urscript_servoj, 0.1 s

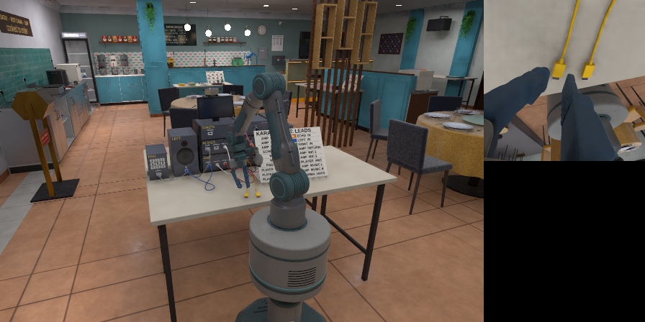R joints -23 15 129 -1 57 -139, 319 119 859, -32 -16 -93, -25 -94 24, 24. Torso joints 65. Base. Camera -1000 402 1511, 92 -18 -36, -20 -98 -1
servoj([-0.4070, 0.2685, 2.2448, -0.0247, 0.9881, -2.4270])
rq_move(188)
set_torso([0.065])
set_base([0.000, 0.000, 0.0000])

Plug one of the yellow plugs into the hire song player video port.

servoj([-0.4060, 0.2772, 2.2540, -0.0262, 0.9663, -2.4239])
